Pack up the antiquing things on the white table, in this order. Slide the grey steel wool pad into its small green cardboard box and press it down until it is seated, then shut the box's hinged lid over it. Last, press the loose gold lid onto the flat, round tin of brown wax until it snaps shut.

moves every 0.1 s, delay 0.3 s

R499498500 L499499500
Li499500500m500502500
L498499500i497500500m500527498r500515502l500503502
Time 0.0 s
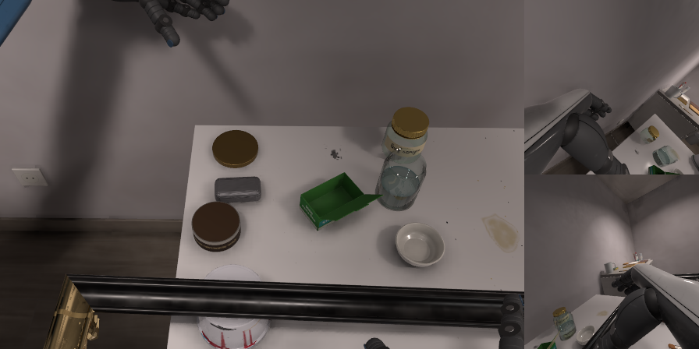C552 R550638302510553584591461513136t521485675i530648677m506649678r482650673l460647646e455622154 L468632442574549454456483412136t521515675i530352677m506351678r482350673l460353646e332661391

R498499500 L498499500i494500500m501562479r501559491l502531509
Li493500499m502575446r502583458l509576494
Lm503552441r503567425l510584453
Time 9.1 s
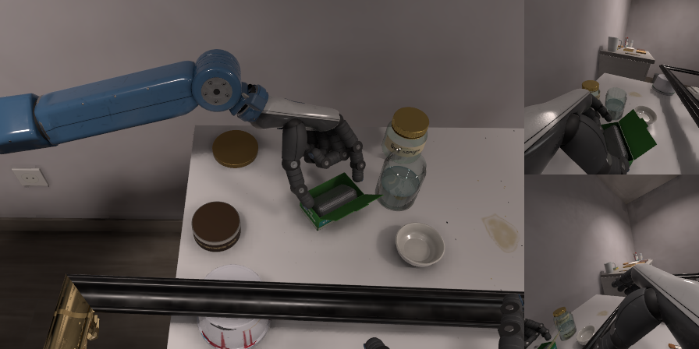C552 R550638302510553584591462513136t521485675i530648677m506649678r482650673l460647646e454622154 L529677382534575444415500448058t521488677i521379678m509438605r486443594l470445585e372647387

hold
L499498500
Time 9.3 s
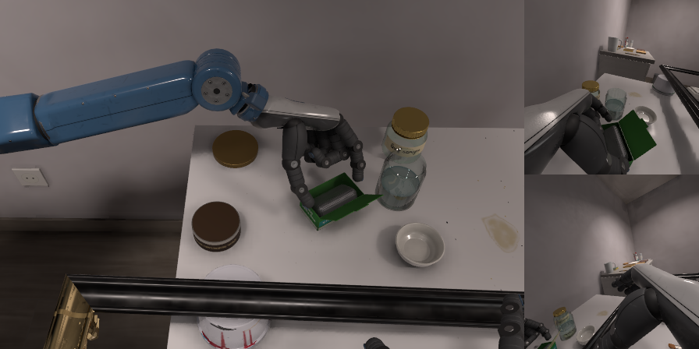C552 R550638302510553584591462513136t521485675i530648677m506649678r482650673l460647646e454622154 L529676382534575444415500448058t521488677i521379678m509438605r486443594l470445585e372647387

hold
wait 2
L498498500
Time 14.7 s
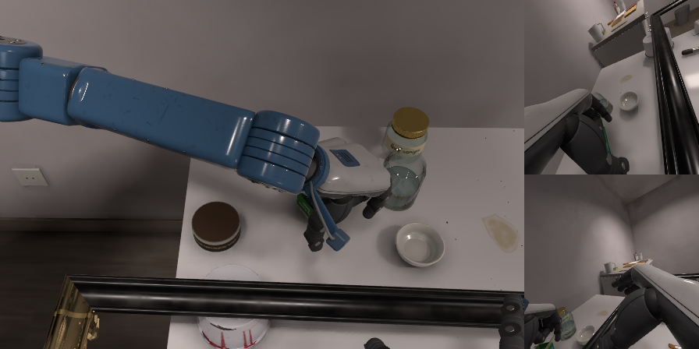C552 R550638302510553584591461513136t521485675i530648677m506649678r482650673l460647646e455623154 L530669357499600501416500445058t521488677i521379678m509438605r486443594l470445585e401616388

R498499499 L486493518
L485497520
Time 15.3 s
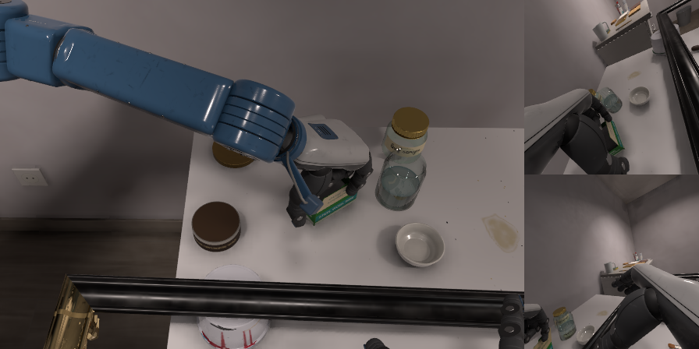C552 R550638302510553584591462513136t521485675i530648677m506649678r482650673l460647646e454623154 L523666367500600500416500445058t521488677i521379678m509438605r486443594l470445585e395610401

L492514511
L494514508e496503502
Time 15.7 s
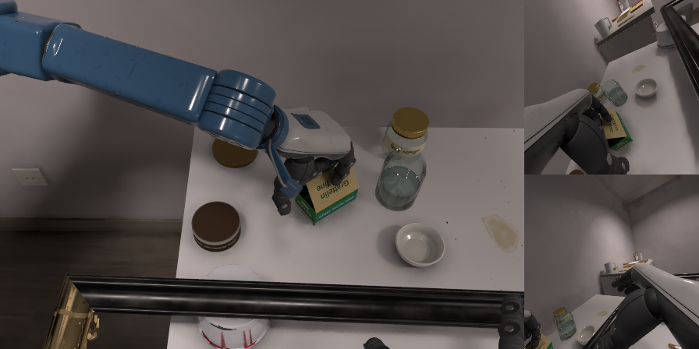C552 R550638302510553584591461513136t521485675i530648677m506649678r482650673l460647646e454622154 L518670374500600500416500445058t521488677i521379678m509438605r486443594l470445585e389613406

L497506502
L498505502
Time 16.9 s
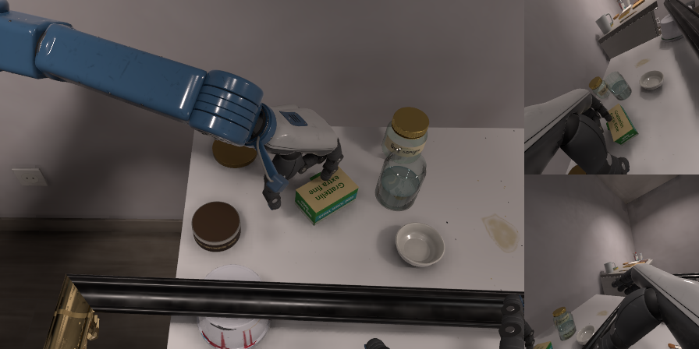C552 R550638302510553584591462513136t521485675i530648677m506649678r482650673l460647646e455623154 L513672381500600501417501445061t521490677i521376679m509438605r486443594l470445585e383613411

L465507541500497501500
L466507541500497501500e467499518
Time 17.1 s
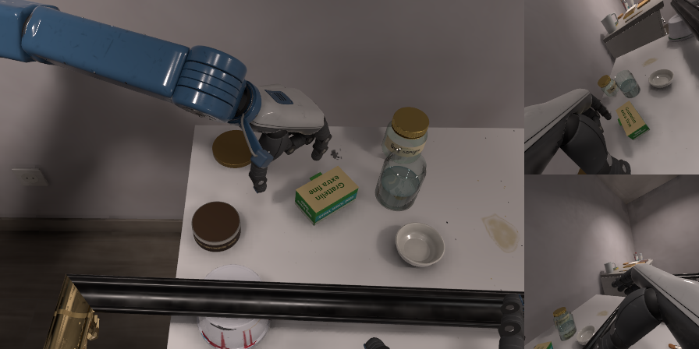C552 R550638302510553584591461513136t521485675i530648677m506649678r482650673l460647646e454622154 L508668388501600501417501444070t521496677i521370678m509438605r486443594l470445585e377612416

L469512536e470500515
L472520530500498501500e473504510
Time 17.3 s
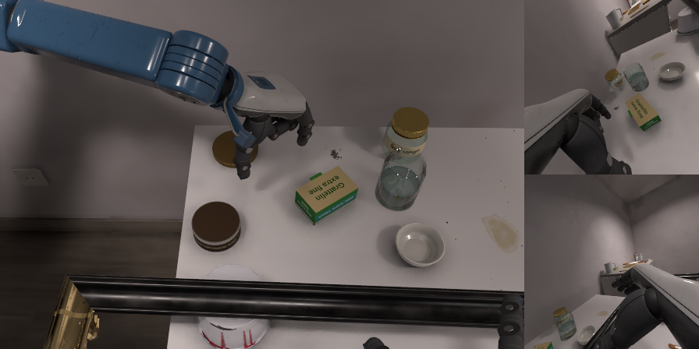C552 R550638302510553584591461513136t521485675i530648677m506649678r482650673l460647646e454622154 L501670396501600500419500442074t521499677i521368678m509438605r486443594l470445585e370612421

L478527521e480509503
L486527515500499500500e487510499
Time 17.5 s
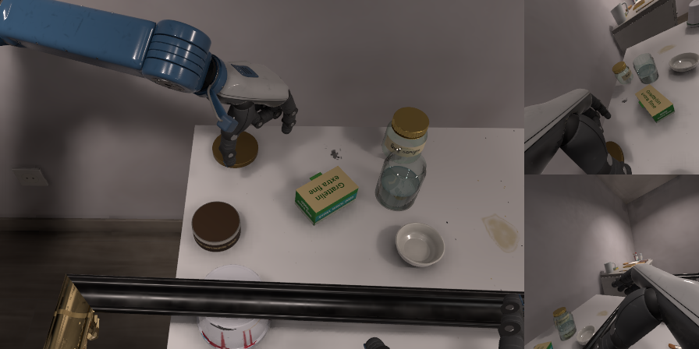C552 R550638302510553584591461513136t521485675i530648677m506649678r482650673l460647646e454622154 L494671405500600500420500440074t521499677i521368678m509438605r486443594l470445585e362613425

R499499499 L492521509e493508498
L494512505500499500500
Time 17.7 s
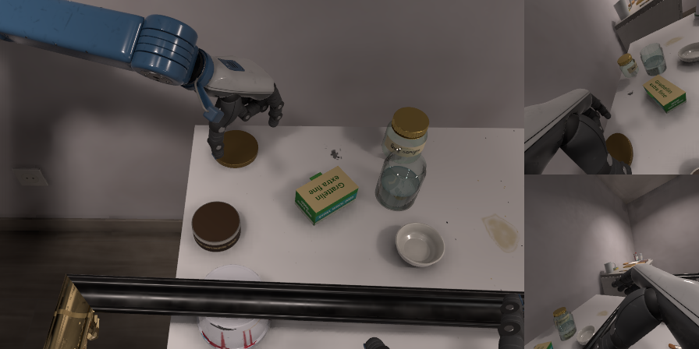C552 R550638302510553584591461513136t521485675i530648677m506649678r482650673l460647646e455622154 L489675412500600500421500439074t521499677i521368678m509438605r486443594l470445585e356613428

L497503502
hold
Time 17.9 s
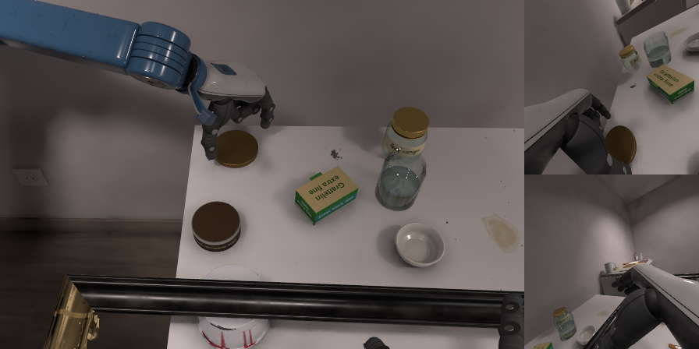C552 R550638302510553584591461513136t521485675i530648677m506649678r482650673l460647646e455622154 L486681415500600500421500439074t521499677i521368678m509438605r486443594l470445585e353615428

hold
hold
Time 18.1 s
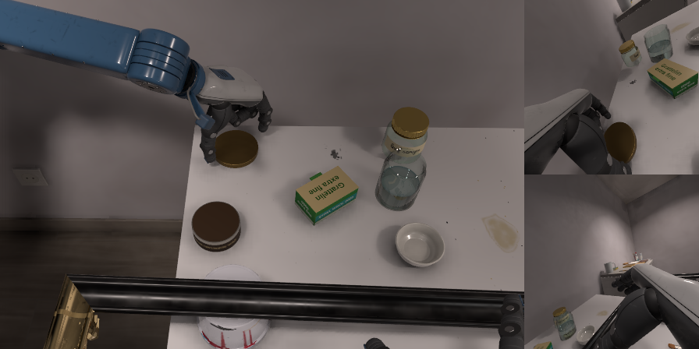C552 R550638302510553584591462513136t521485675i530648677m506649678r482650673l460647646e454622153 L485684416499600500421499438074t521499677i521368678m509438605r486443594l470445585e351616428

L498500500
L498501500
L498503500
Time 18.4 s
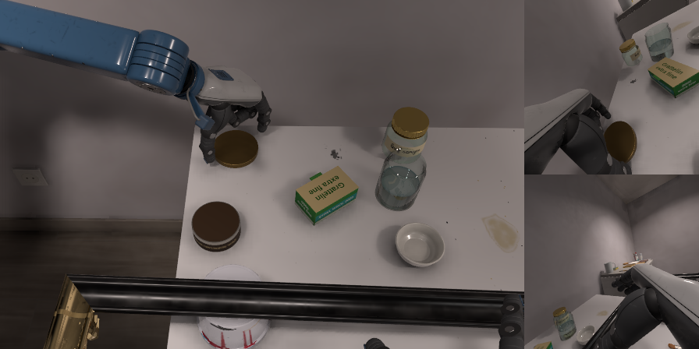C552 R550638302510553584591461513136t521485675i530648677m506649678r482650673l460647646e455622153 L485685416499600500422499438074t521499677i521368678m509438605r486443594l470445585e351616428

L498503500500500499500
L498504500
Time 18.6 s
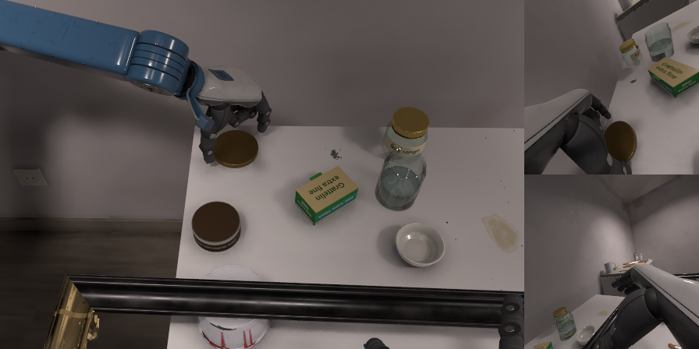C552 R550638302510553584591462513136t521485675i530648677m506649678r482650673l460647646e455622154 L484685416499600500422499438074t521499677i521368678m509438605r486443594l470445585e351616428

L498503500
L499503500
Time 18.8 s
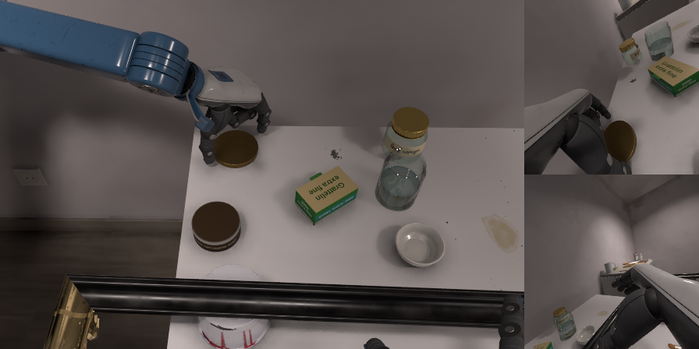C552 R550638302510553584591461513136t521485675i530648677m506649678r482650673l460647646e454622153 L484686416499600500421500438074t521499677i521368678m509438605r486443594l470445585e351617427

L499503500
L499504500
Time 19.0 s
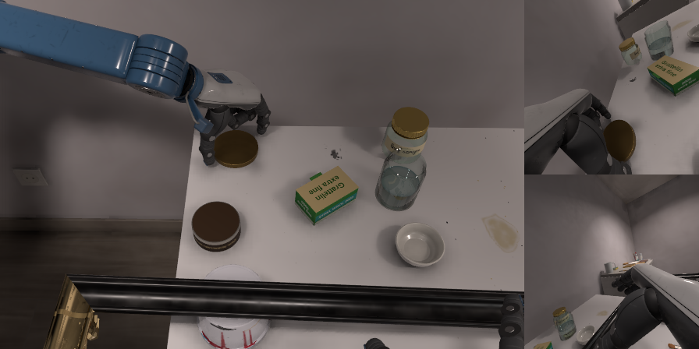C552 R550638302510553584591462513136t521485675i530648677m506649678r482650673l460647646e454622153 L484687416500600500422500438074t521499677i521368678m509438605r486443594l470445585e351617427

L498504500
L499499500
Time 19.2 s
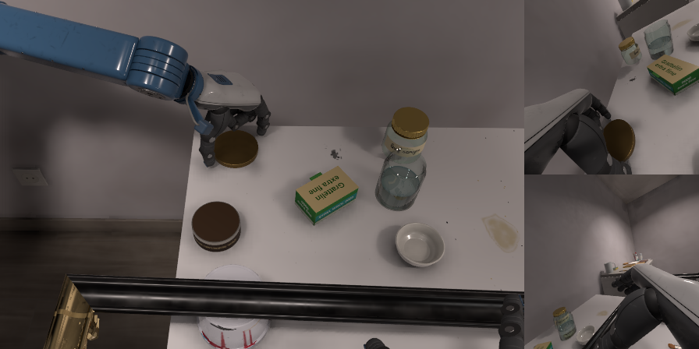C552 R550638302510553584591462513136t521485675i530648677m506649678r482650673l460647646e454622153 L484687416500600500422500438074t521499677i521368678m509438605r486443594l470445585e351618427

hold
hold
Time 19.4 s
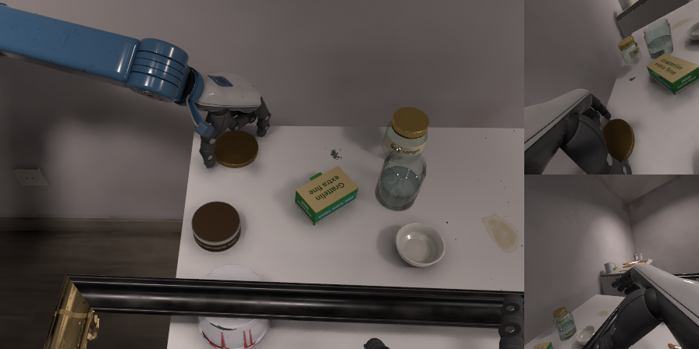C552 R550638302510553584591462513136t521485675i530648677m506649678r482650673l460647646e454622153 L484688416500600500422500438074t521499677i521368678m509438605r486443594l470445585e351618427

hold
hold
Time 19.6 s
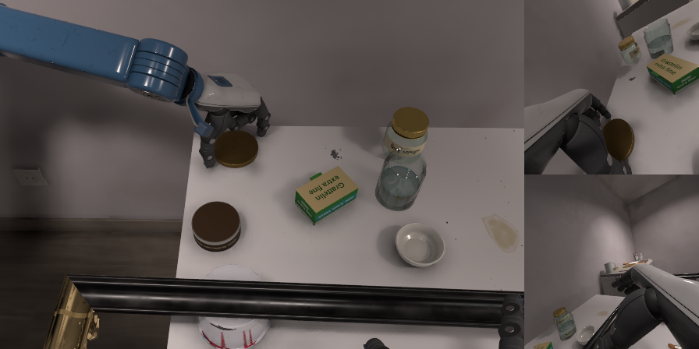C552 R550638301510553584591461513136t521485675i530648677m506649678r482650673l460647646e455622154 L484688416500600500422500438074t521499677i521368678m509438605r486443594l470445585e350618427

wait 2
Lt500496500i500503500
Lt500493500i500507500
Lt500490500i500510500
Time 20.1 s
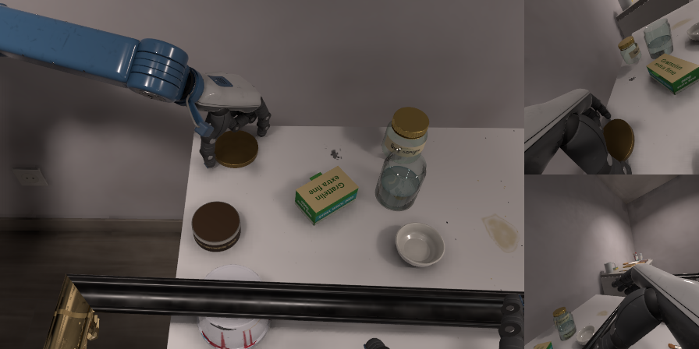C552 R550638302510553584591461513136t521485675i530648677m506649678r482650673l460647646e455622153 L484688416500600500422500438074t521499677i521368678m509438605r486443594l470445585e351618427

L498499500t500489500i500511500
Lt500499500i501500500
Lt501497500i501503500m500500497r499499497l500499498
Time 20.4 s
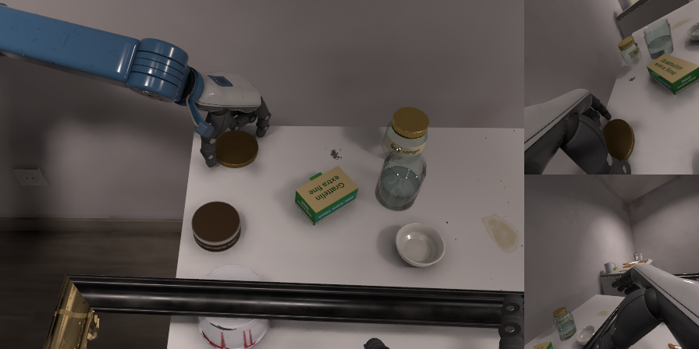C552 R550638302510553584591461513136t521485675i530648677m506649678r482650673l460647646e455622153 L484688416500600500422500438067t521494677i521373678m509438605r486443594l470445585e351618427

L499498500t500498500m500501495r500500496l501500496
L499487498t500496500r500500496l501499496
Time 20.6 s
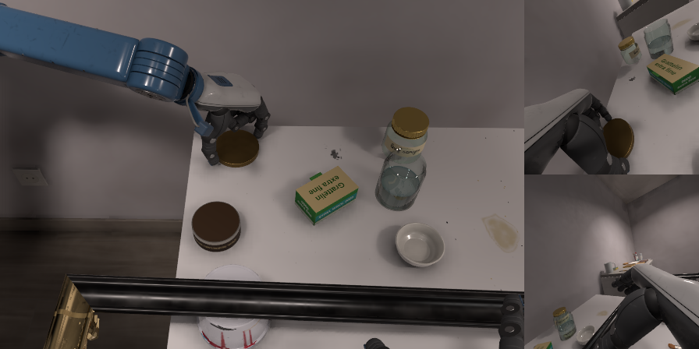C552 R550638302510553584591462513136t521485675i530648677m506649678r482650673l460647646e455622153 L484688416500600500422500438060t521489677i521377678m509438605r486443594l470445585e350618427

L499471494t500496500i500505500m500500495r500500496l501499496
L498463489t500495500r500499496l500499497
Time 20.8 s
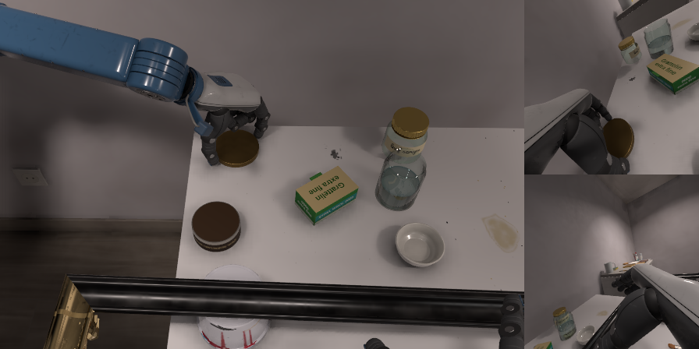C552 R550638302510553584591462513136t521485675i530648677m506649678r482650673l460647646e455622153 L484688416500600500422500438060t521489677i522377678m509438604r486443592l470444583e350618427

L496466482m500499497l500499497
L493478470500500501500m500499498r499498498e509495500
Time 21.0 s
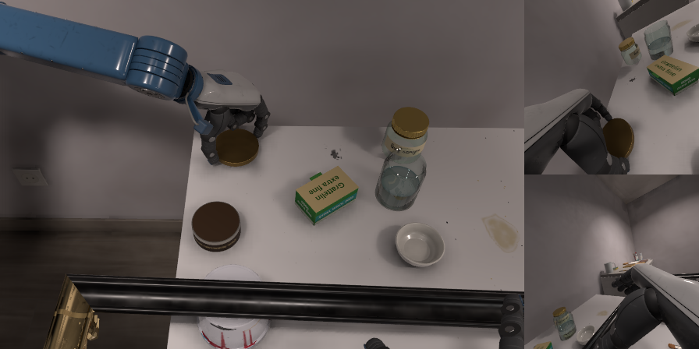C552 R550638302510553584591462513136t521485675i530648677m506649678r482650673l460647646e455622153 L484685416500600500422500438059t521489677i522377678m509439601r486443589l470444581e350618427

L492488457m500499498e511501496
L491497447e514508490
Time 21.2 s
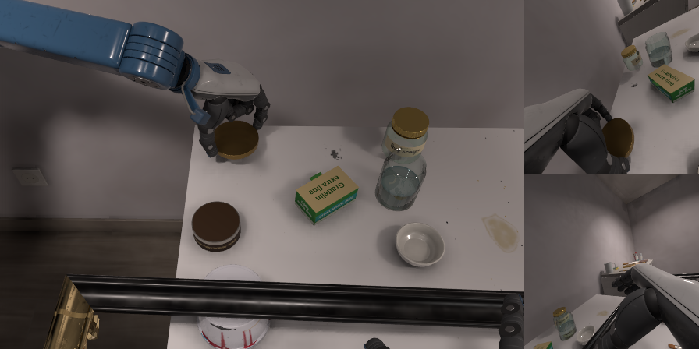C552 R550638302510553584591462513136t521485675i530648677m506649678r482650673l460647646e455622153 L484677413501600500422501438059t521489677i521378678m509438598r486443587l470443578e351616428

L491500443e516511487
L492500443e519512485
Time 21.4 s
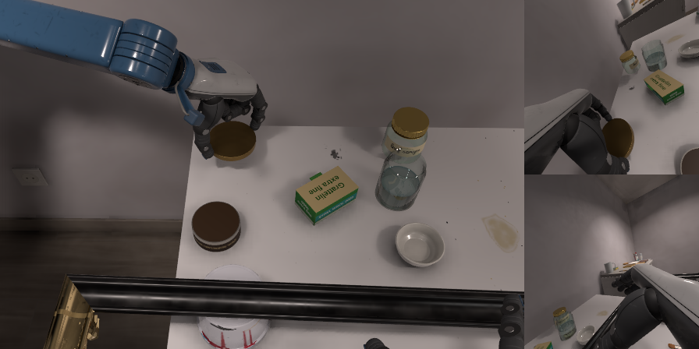C552 R550638302510553584591461513136t521485675i530648677m506649678r482650673l460647646e455622153 L482673407501600500422501438059t521489677i521378678m509438596r486442586l470442577e351615429

L492500444e520512484
L492504450e519512484
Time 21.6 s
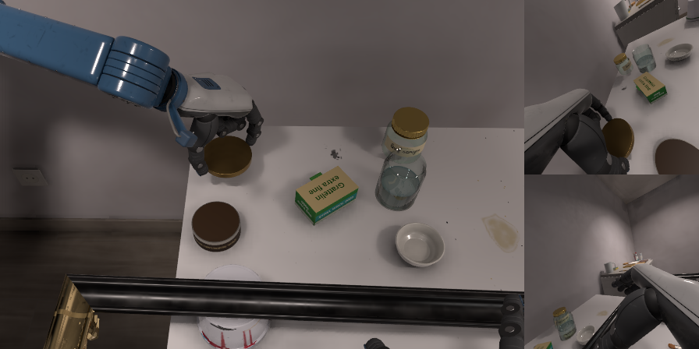C552 R550638302510553584591462513136t521485675i530648677m506649678r482650673l460647646e455622153 L481673396501600501422501438060t521489677i521378678m509437596r486441585l469442577e353616427

L494507459500500501500
L495508471
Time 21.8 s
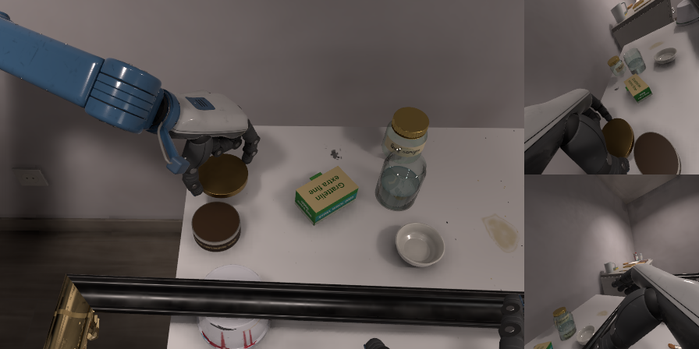C552 R550638301510553584591462513136t521485675i530648677m506649678r482650673l460647646e455622153 L479673385501600501422501437060t521489677i521378678m509437596r486441585l469442577e356619424

L497504483
L498501493
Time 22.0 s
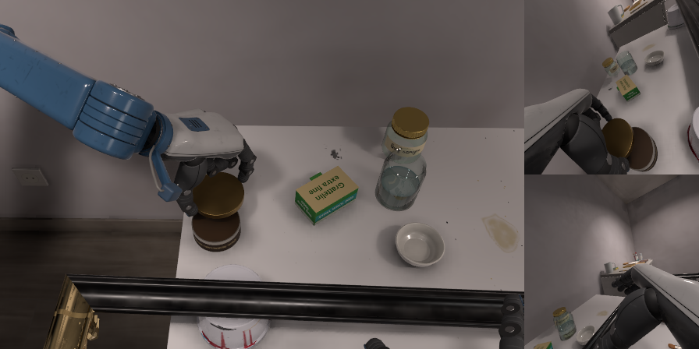C552 R550638301510553584591461513136t521485675i530648677m506649678r482650673l460647646e455622154 L477674375501600501422501437060t521489677i521378678m509437596r486441585l469442577e359621421

hold
hold
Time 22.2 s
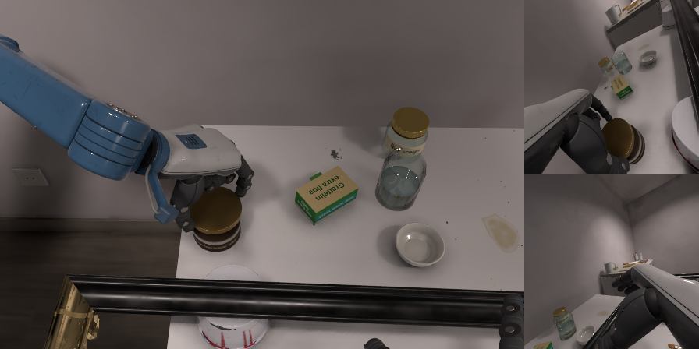C552 R550638301510553584591462513136t521485675i530648677m506649678r482650673l460647646e455622154 L477676370500600501422501437060t521489677i521378678m509437596r486441585l469442577e361624419

hold
L497501500495500496500
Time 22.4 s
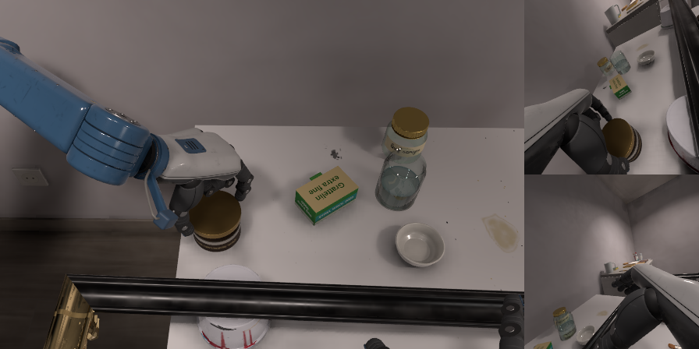C552 R550638302510553584591461513136t521485675i530648677m506649678r482650673l460647646e455622154 L477676369500600501422501437060t521489677i521378678m509437596r486441585l469442577e362624418

L495504500491500493500
L494506501
L497506499497500497500
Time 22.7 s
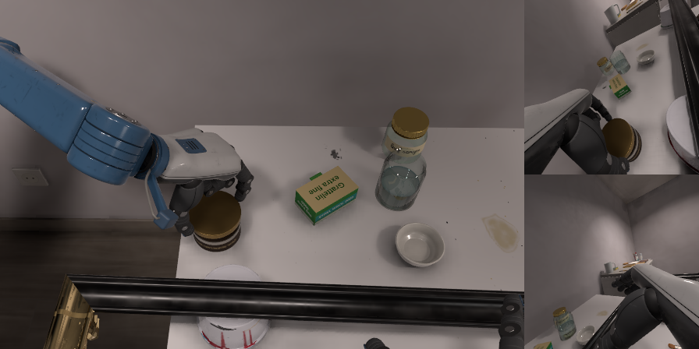C552 R550638302510553584591461513136t521485675i530648677m506649678r482650673l460647646e455622154 L477676369500600501422500438060t521489677i521378678m509437596r486441585l469442577e362624418

L501503497
L502502497
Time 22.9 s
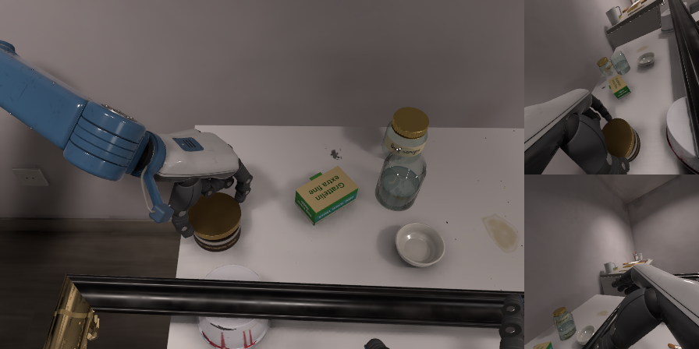C552 R550638301510553584591462513136t521485675i530648677m506649678r482650673l460647646e455622154 L476677369504600495422500437060t521489677i521378678m509437596r486441585l469442577e357626419

L502499497
L501499498
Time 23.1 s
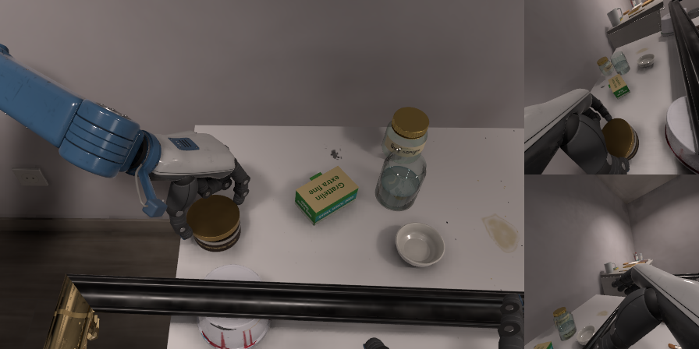C552 R549638302510553584591461513136t521485675i530648677m506649678r482650673l460647646e455622153 L476679369506600492422500438060t521489677i521378678m509437596r486441585l469442577e355627419

L500500497503500502500
L500502498505500504500e517494496
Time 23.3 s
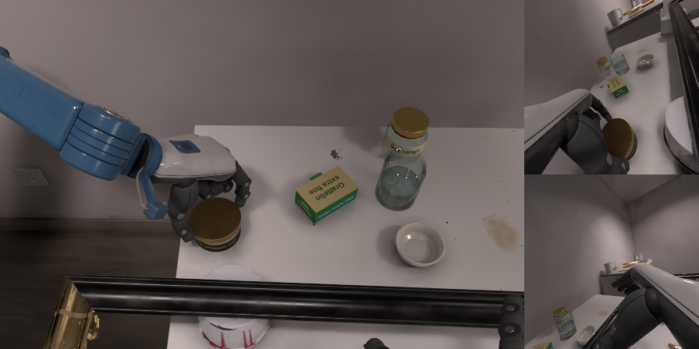C552 R550638302510553584591462513136t521485675i530648677m506649678r482650673l460647646e455622154 L477679368506599492422500438060t521488677i521378678m509437596r486441585l469442577e355628418

L500503498506500505500
L500502499505500504500
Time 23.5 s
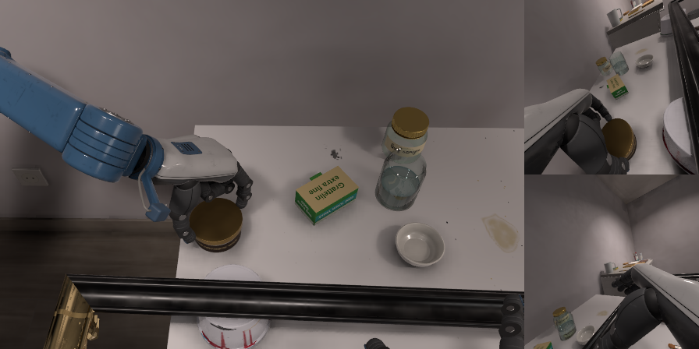C552 R550638302510553584591462513136t521485675i530648677m506649678r482650673l460647646e455622154 L477679367506599492422500437060t521488677i521378678m509437596r486441585l469442577e356628418

L499500499503500502500
hold
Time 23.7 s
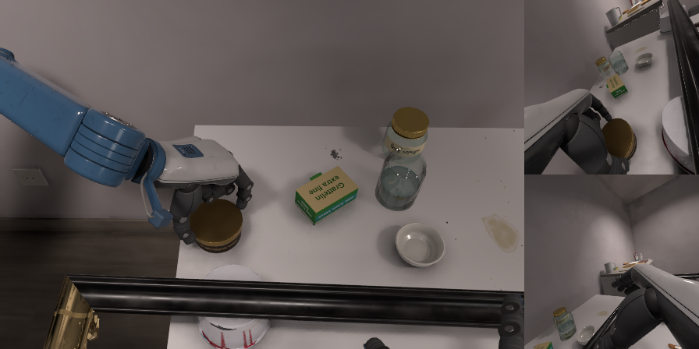C552 R550638302510553584591461513136t521485675i530648677m506649678r482650673l460647646e455622154 L477680367504600495422500437060t521488677i521378678m509437596r486441585l469442577e358627417

L498499500
hold
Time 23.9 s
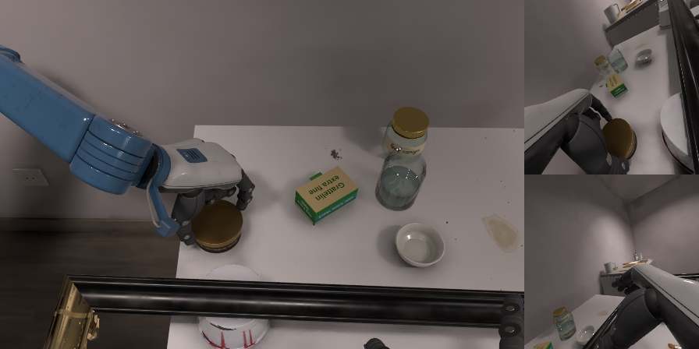C552 R550638301510553584591462513136t521485675i530648677m506649678r482650673l460647646e455622154 L477681367501600499422500437060t521488677i521378678m509437596r486441585l469442577e361626417

hold
hold
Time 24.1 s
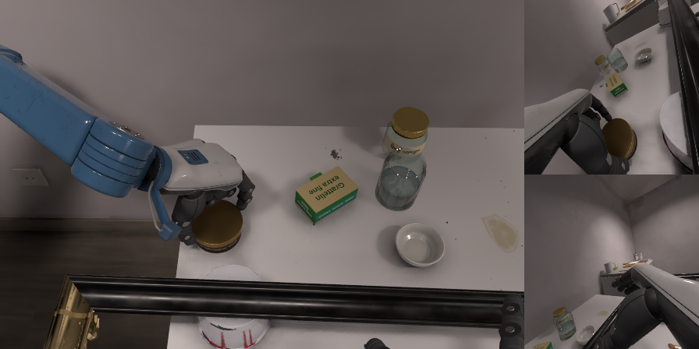C552 R550638302510553584591462513136t521485675i530648677m506649678r482650673l460647646e455622154 L477681367500600500422500437060t521488677i521378678m509437596r486441585l469442577e362626416

L499500500
hold
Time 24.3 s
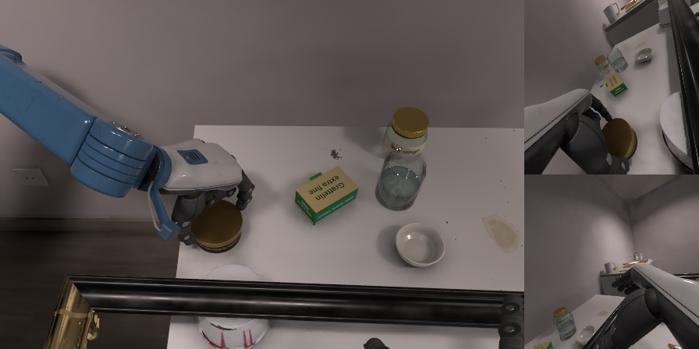C552 R550638302510553584591461513136t521485675i530648677m506649678r482650673l460647646e455622154 L477681367500600500422500437060t521488677i521378678m509437596r486441585l469442577e362626416

hold
hold
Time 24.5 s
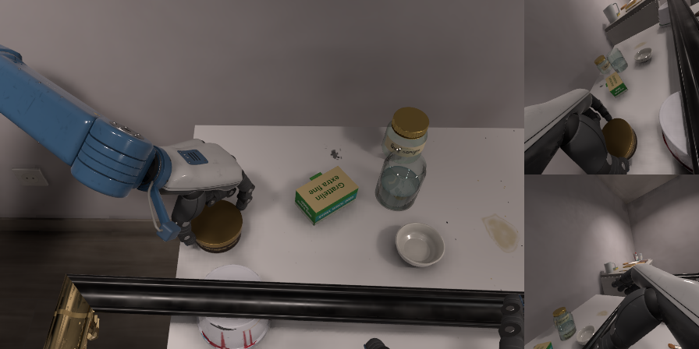C552 R550638301510553584591462513136t521485675i530648677m506649678r482650673l460647646e455622154 L477681367500600500422500437060t521488677i521378678m509437596r486441585l469442577e362626416

Lt500498500i500502500
Lt499500500i500500501
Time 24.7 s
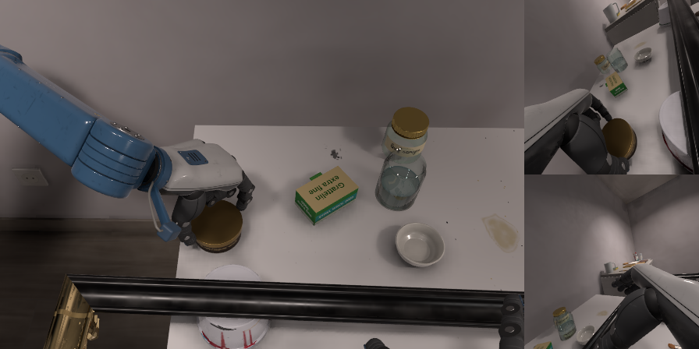C552 R550638302510553584591462513136t521485675i530648677m506649678r482650673l460647646e455622154 L477681367500600500422500437060t521489677i521377678m509437596r486441585l469442577e362626416

Lt500501500i500499500
hold
Lt500501500i500499500
Lt500502500i500499500
Lt500503500i500498500
Lm500500503r500501502l500501502
Lm500501506r500502504l501502504
Lm500501507r500502504l501502505
L499492500m500500505r500500503
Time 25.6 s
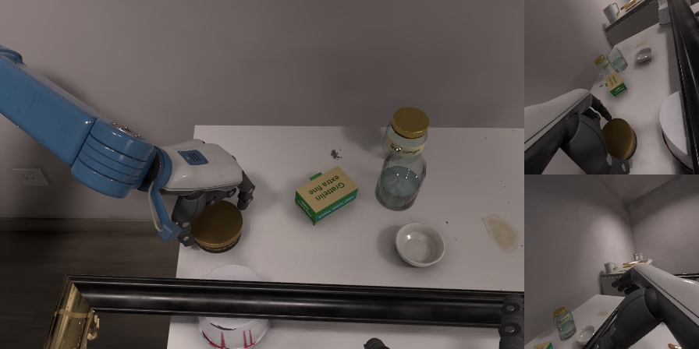C552 R550638302510553584591462513136t521485675i530648677m506649678r482650673l460647646e455622154 L477681367500600500422500437064t521492677i521375678m509437596r486441585l469442577e362626416

L498481499m500500503r500500503l500500503
L494476495m500500502r500500503
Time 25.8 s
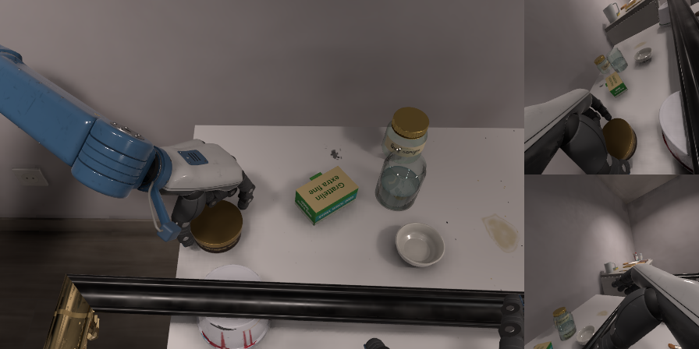C552 R550638302510553584591461513136t521485675i530648677m506649678r482650673l460647646e455622154 L477681367500600500422500437065t521492677i521374678m509438600r486443589l470444580e362626416

L485482488r500500503
L476491483m500500501l501500501e497501501
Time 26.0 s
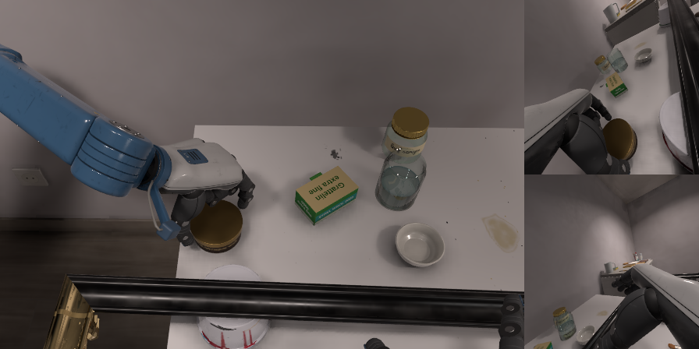C552 R550638302510553584591462513136t521485675i530648677m506649678r482650673l460647646e455622154 L477679367500600500422500437065t521493677i521374678m509438603r486443591l470445582e362626416

L469498479e493504500
L473506482500500501500
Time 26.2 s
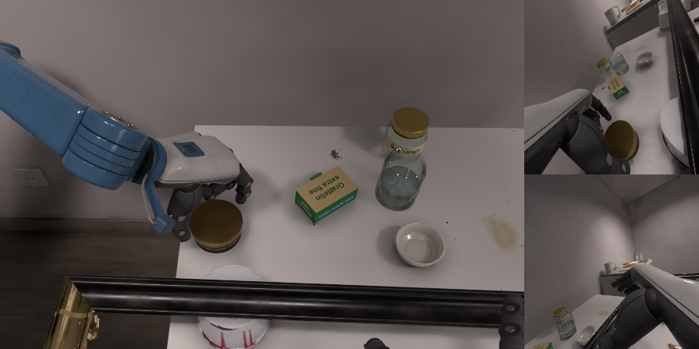C552 R550638302510553584591462513136t521485675i530648677m506649678r482650673l460647646e455622154 L476675366501600500422500437065t521493677i521374678m509438605r486443593l469445584e362625417

L483514488
L494518495
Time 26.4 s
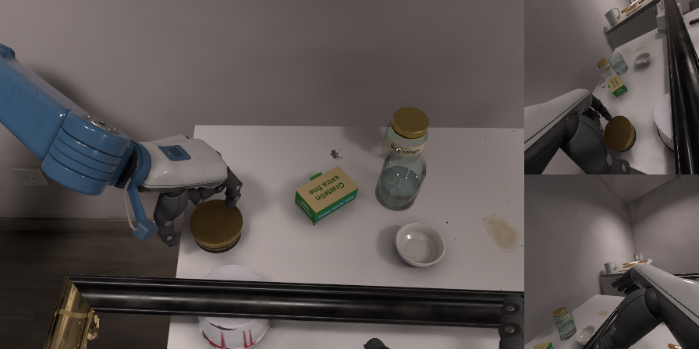C552 R550638301510553584591462513136t521485675i530648677m506649678r482650673l460647646e455622154 L471673362501600500422501437065t521493677i521374678m509438605r486443594l470445584e361625417

L499517498
L499513499
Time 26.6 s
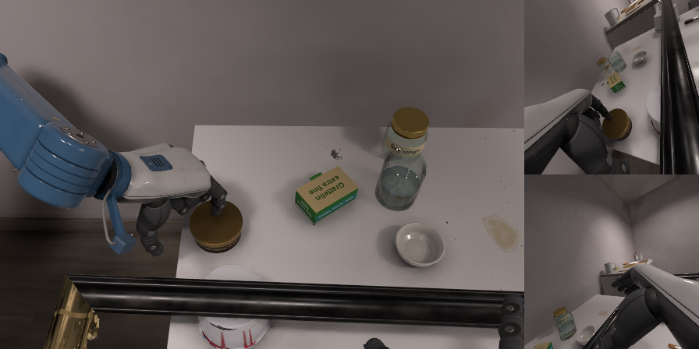C552 R550638301510553584591461513136t521485675i530648677m506649678r482650673l460647646e455622154 L465675359501600500422501437065t521493677i521374678m509438605r486443594l470445585e359627417

L497512500
L497513501
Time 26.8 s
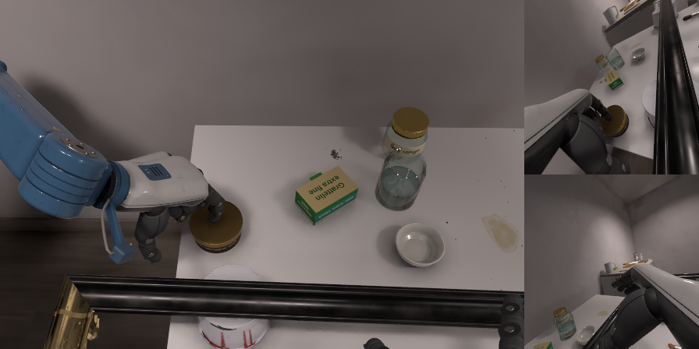C552 R550638302510553584591461513136t521485675i530648677m506649678r482650673l460647646e455622154 L465679358500600500422500437065t521493677i521374678m509438605r486443594l470445585e358629416

hold
L498512501i502499501
